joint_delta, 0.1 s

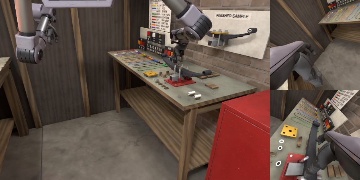R joints -14 49 96 43 -43 9, 424 -527 1010, 0 0 -100, 100 -2 -1, 96, tips 15 -12 123, 26 105 124, 5 106 125, -11 40 66, -27 38 59. L joints 1 10 129 8 -92 6, 441 299 1143, 0 0 -100, -100 1 0, 38, tips 15 -10 115, 24 -82 117, 5 -43 74, -11 -40 66, -27 -38 59. Torso joints 758. Base. Camera -801 -149 1353, 91 -6 -41, -7 -100 -1

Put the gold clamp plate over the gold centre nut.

R602406491503401356499t500500500i500500500m500500500r500500500l500500500 L500502500502500501499t500500500i500500500m500500500r500500500l500500500 B500500500
